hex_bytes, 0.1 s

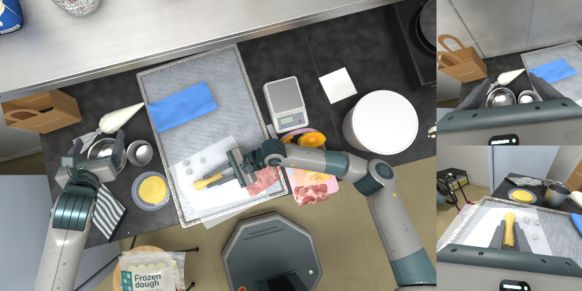R -41 941 -26, -79 50 -35, -40 0 92, 24. L -346 743 98, -15 72 68, 98 0 21, 110. Camera 965, -1 99 11, 100 1 0

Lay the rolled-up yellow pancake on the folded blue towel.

8328187D7800800800D27800800800800800800239
